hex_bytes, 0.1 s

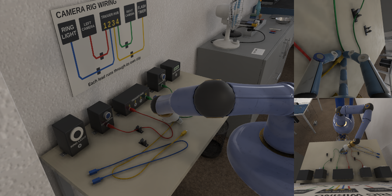R 106 658 858, 31 71 64, 93 -35 -7, 8, tips 0 -14 146, 7 4 145, -12 9 147. Base. Camera 1456, -2 54 84, 100 5 0

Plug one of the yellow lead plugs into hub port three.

800800800800800800F058007ED8017FA7FF7F27F180F802800800800
